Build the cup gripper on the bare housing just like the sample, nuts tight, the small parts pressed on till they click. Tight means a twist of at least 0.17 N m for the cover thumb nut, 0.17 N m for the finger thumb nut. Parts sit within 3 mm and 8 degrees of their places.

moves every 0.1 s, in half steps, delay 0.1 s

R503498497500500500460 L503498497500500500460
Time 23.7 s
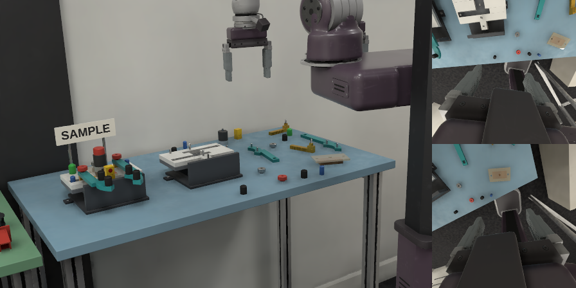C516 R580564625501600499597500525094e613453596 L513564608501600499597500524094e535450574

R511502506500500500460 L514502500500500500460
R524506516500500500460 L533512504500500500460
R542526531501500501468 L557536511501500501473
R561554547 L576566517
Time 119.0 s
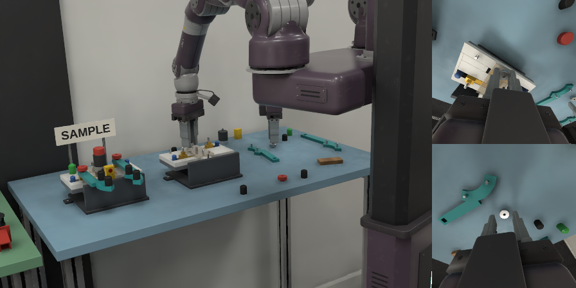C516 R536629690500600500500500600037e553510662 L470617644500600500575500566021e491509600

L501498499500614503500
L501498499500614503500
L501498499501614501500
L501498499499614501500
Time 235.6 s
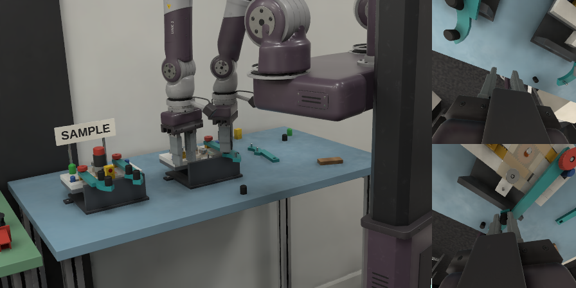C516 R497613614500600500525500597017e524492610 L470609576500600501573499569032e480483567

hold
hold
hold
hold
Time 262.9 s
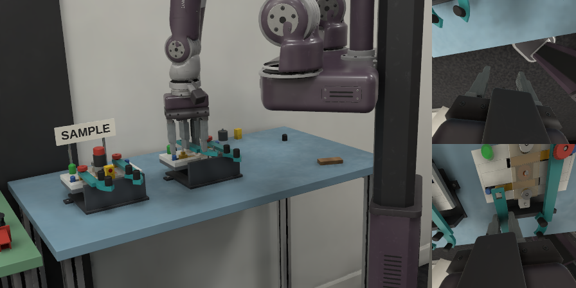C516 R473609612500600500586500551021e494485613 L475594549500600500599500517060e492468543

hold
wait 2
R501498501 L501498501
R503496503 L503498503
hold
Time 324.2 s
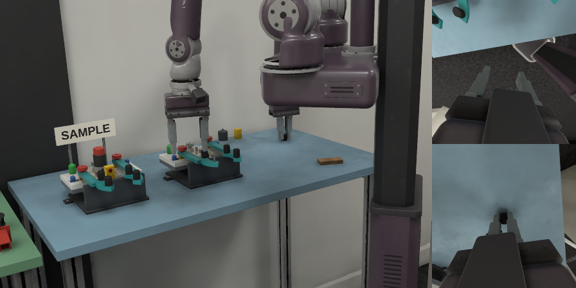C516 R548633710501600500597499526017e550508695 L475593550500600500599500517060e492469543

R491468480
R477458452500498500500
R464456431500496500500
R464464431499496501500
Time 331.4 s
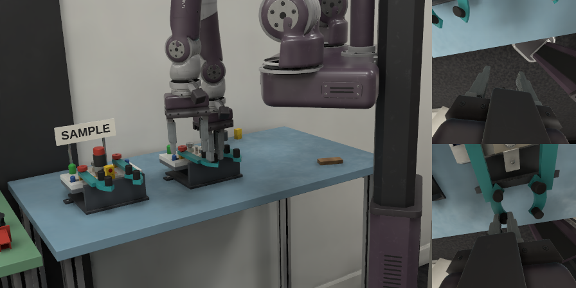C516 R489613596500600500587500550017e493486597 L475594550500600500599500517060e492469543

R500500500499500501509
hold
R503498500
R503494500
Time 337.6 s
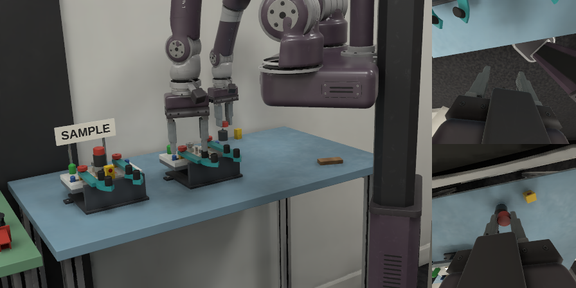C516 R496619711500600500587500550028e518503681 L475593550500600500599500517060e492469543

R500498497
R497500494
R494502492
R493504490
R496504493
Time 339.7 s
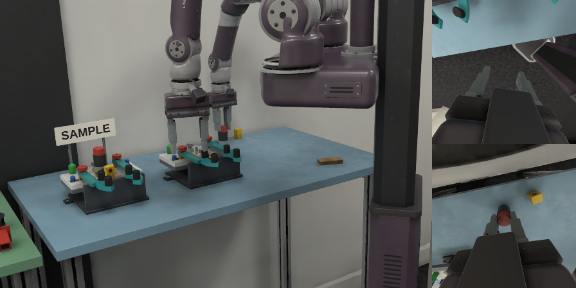C516 R495623709500600500587500550029e516506680 L475593550500600500599500517060e492469543

R503498497
hold
R501502499
R500516497
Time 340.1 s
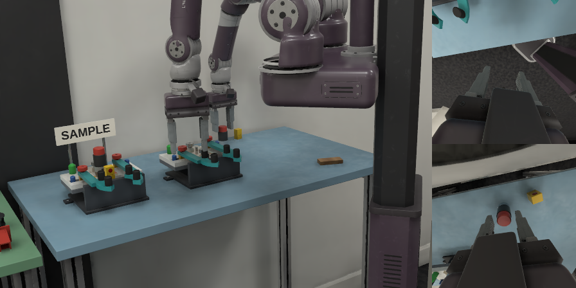C516 R495623709500600500587500550048e517506680 L475593550500600500599500517060e492468543

R500526497
R501524499
R501516499
hold
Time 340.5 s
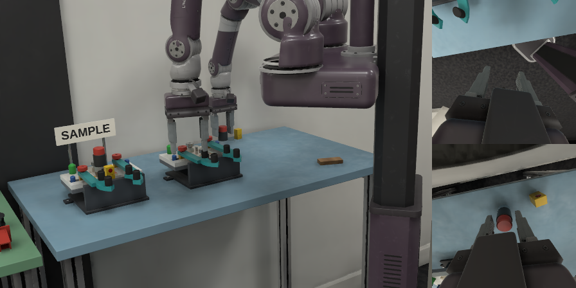C516 R495628709500600500587500550048e516511681 L475593550500600500599500517060e492468543

R500498497501500501460
R500496497501500501460
R501498499500500500460
hold
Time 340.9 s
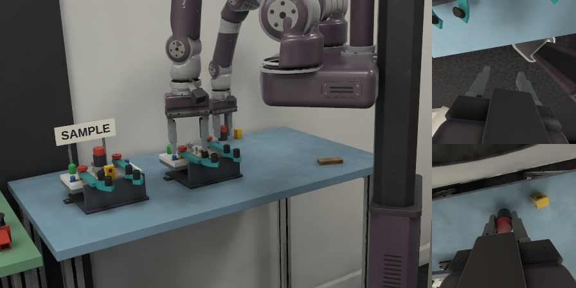C516 R495628709500600500587500550033e516511681 L475593550500600500599500517060e492468543

R501492496
R500474492
R496454482500498500500
R489436455500494500500
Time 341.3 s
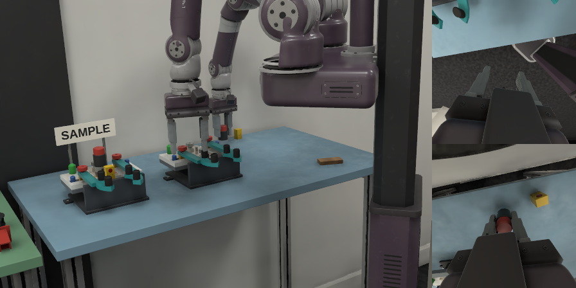C516 R494625708500600500587500550033e516506680 L475593550500600500599500517060e492468543

R483430424500492500500
R476432400500490500500
R471438384499488499500
R470448377499488499500
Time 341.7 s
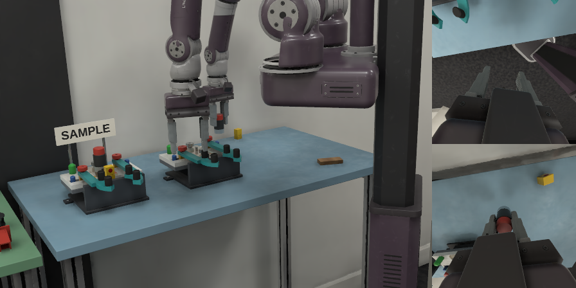C516 R491613695499600501584500554033e512493672 L475593550500600500599500517060e492469543

R469456373497488500500
R469464373497488500500
R469470370497486500500
R469476370497486500500
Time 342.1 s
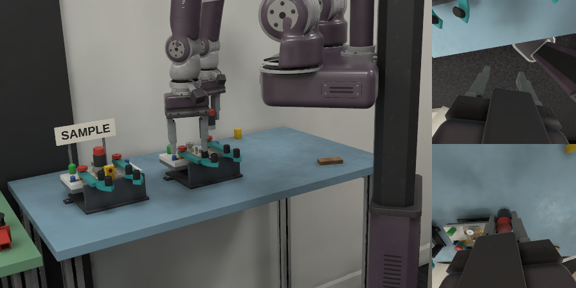C516 R484603666500600501578499562033e503480651 L475594550500600500599500517060e492469543

R467486371497486500500
R471502384499488501500
R477518404499490501500
R487528436
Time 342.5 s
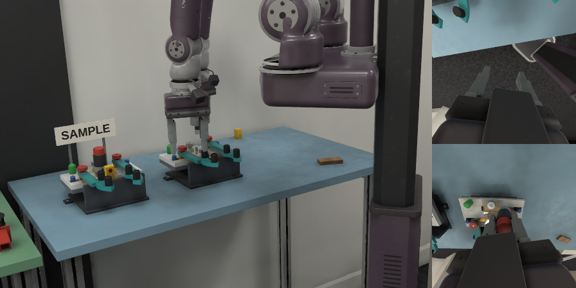C516 R478602641500600501572499569033e497479634 L475594550500600500599500517060e492468543

R494528469
R500516489
R500504497500498500500
hold
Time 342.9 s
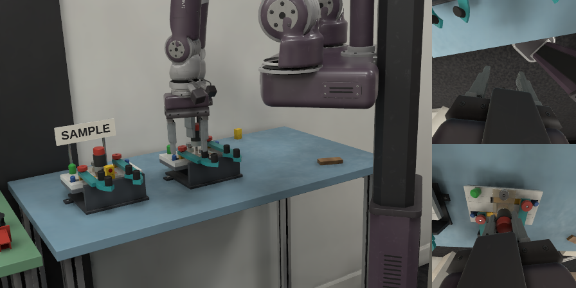C516 R476607635500600500571500570033e494482632 L475594550500600500599500517060e492469543

R501498499500500500500
hold
hold
hold
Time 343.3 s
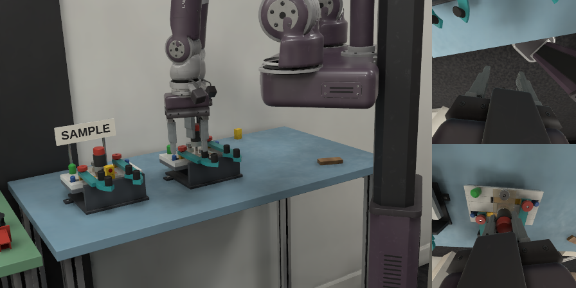C516 R476607635500600500571500571033e494483632 L475594550500600500599500517060e492468543

hold
R504496501
hold
hold
hold
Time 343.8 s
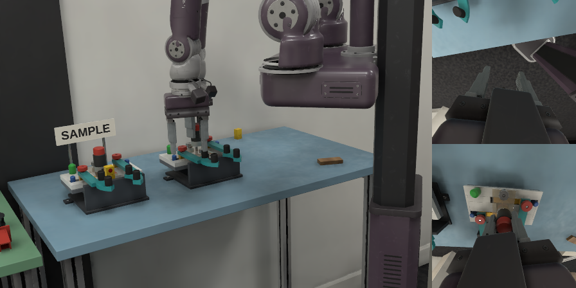C516 R476607636500600500571500571033e494482632 L475594550500600500599500517060e492469543

R500500500
R497502497
R497502494
R499504496
R501506499
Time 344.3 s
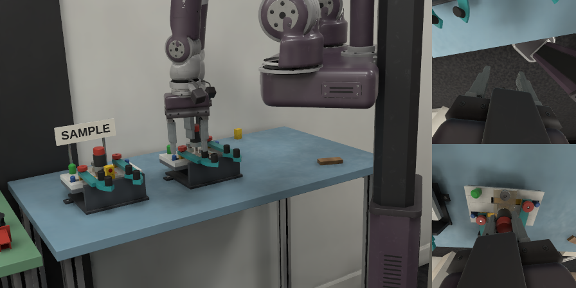C516 R475608635500600500571500571033e494484631 L475594550500600500599500517060e492468543

R503508500
R503506500
R503506500
R503506500
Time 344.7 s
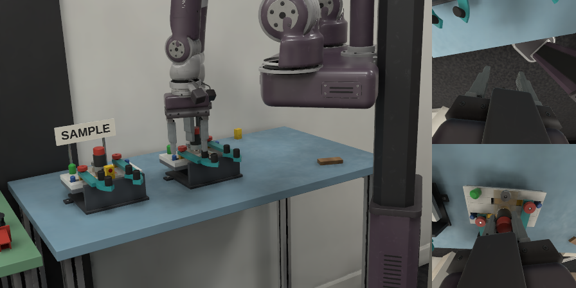C516 R475610635500600500571500571033e493485632 L475594550500600500599500517060e492468543

R503508500
R500508500
R500508500
R500510500
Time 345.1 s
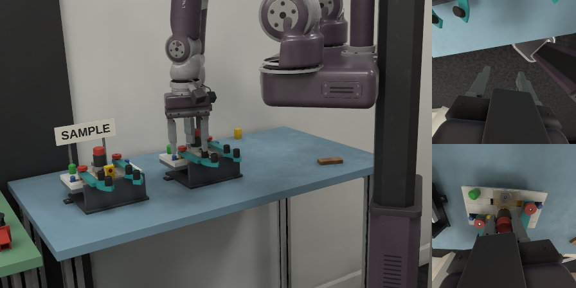C516 R476611635500600500571500571033e492486632 L475593550500600500599500517060e492468543

R500498500
hold
hold
hold
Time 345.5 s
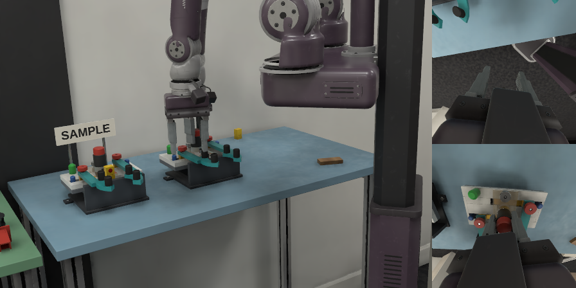C516 R476611635500600500571500571033e492486632 L475594550500600500599500517060e492469543

hold
hold
R500500500500500500514
R500496500500500500509
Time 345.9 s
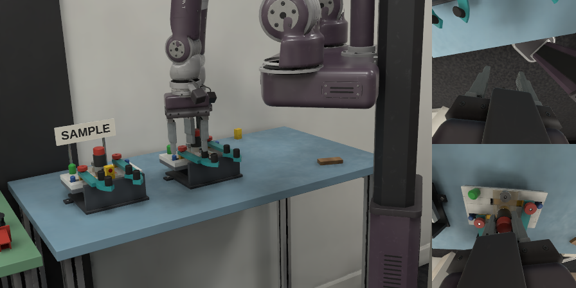C516 R476611635500600500571500571033e492486632 L475593550500600500599500517060e492469543

R503476500
R506452506
R514440531
R527442564500500500494
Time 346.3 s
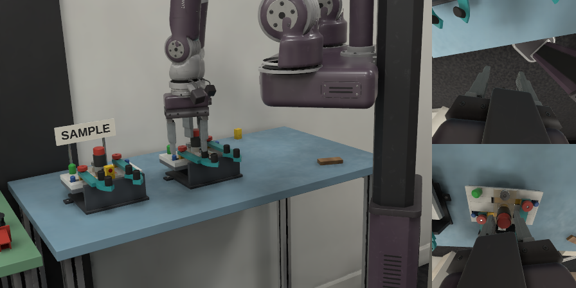C516 R476603637500600500571500571044e496479633 L475594550500600500599500517060e492469543

R538466600
R548496622
R553516631
R553522631501502499500
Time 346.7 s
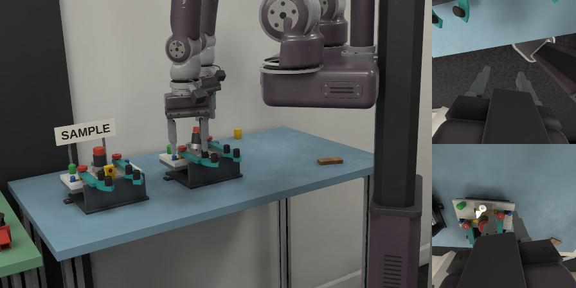C516 R484600657500600499571501571036e503476645 L475593550500600500599500517060e492469543

R553528631
R551530627
R553532626
R553534626
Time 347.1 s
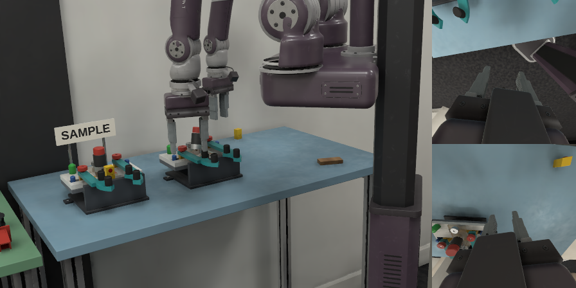C516 R495607687500600499571501570036e514485669 L475593550500600500599500517060e492468543

R551538627503502500500
R551540624
R548546616504502499500
R543548605
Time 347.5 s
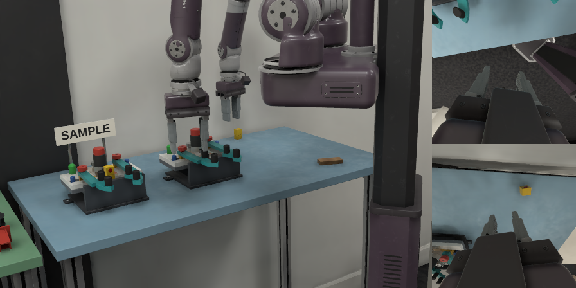C516 R504614710499600499572502570036e522495680 L475593550500600500599500517060e492468543

R531544573
R521536544
R510520518
hold
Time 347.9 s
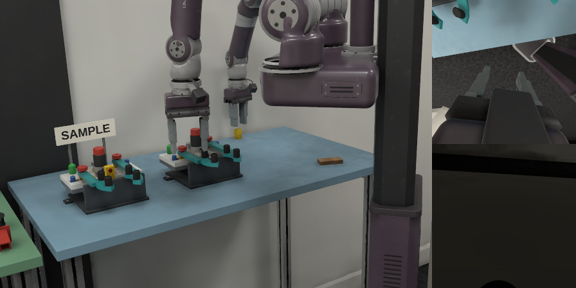C516 R509623724500600499572501569036e528509687 L475593550500600500599500517060e492469543

hold
hold
hold
hold
hold
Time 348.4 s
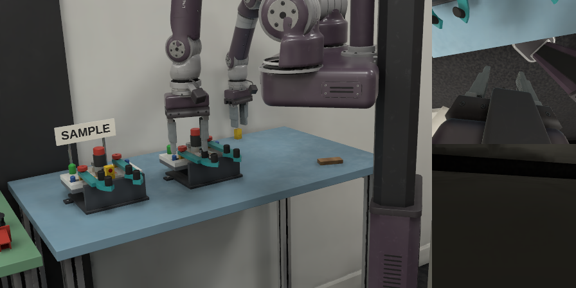C516 R509624725500600500572500569036e528510687 L475593550500600500599500517060e492469543

R500498497
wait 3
R497502494500502500500
R493508490500504500500
R494516492500504500500
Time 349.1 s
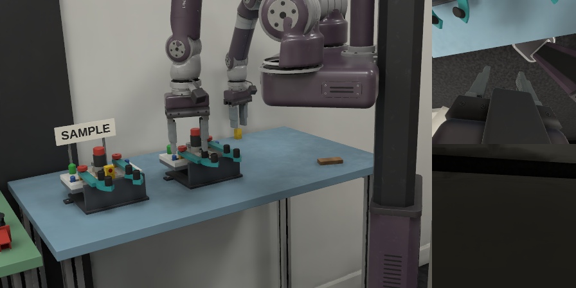C516 R509624724500600500573500569036e528511687 L475593550500600500599500517060e492469543

R499520496
R500518497
R501514499
R501506499
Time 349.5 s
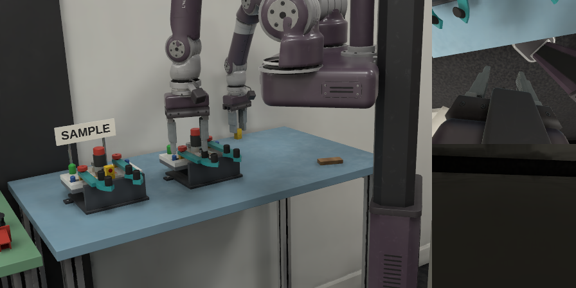C516 R508629724500600500574500568036e527515687 L475593550500600500599500517060e492469543

R500500497500500500464
hold
hold
hold
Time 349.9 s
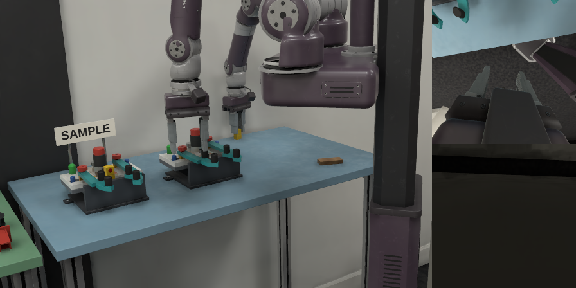C516 R508629724500600500574500568021e527516687 L475593550500600500599500517060e492469543

R503494497
R503482492500496500500
R503468480500486500500
R506460458500470500500
R506458435500452500500
